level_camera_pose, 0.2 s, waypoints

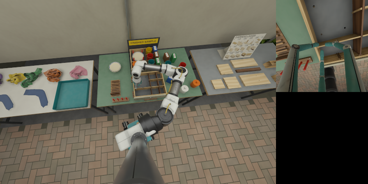R -18 967 445, -1 100 -1, 78 0 -63, 26, tips 0 -20 200, 17 10 199, -16 10 199. Base. Camera 1081, 0 93 36, 100 0 0
R496742361499600499578500437026t500500500i500500500m500500500 B500500500

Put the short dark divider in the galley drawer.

R478742357499600499564500423026
